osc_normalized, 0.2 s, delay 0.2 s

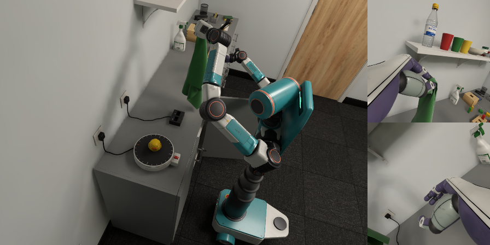R 458 -563 1104, 53 83 -20, 84 -54 0, 35, tips 15 23 122, 23 73 123, 6 73 123, -9 32 78, -19 32 70. L 498 -278 1475, 7 -85 -52, -95 10 -29, 0, tips 18 -49 122, 22 -60 122, 5 -43 121, -12 -48 119, -28 -50 106. Camera 303 941 2086, 13 -66 -74, -95 -28 9

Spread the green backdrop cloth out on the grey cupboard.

[0.000, 0.000, 0.000, 0.000, 0.000, 0.000, 0.25, 0.000, 0.000, 0.000, 0.000, 0.000, 0.000, 0.000, 0.000, 0.000, 0.000, 0.000, 0.000, 0.000, 0.000, 0.000, 0.000, 0.000, 0.000, 0.000, 0.000, 0.000, 1.00, 0.000, 0.000, 0.000, 0.000, 0.000, 0.000, 0.000, 0.000, 0.000, 0.000, 0.000, 0.000, 0.000, 0.000, 0.000]
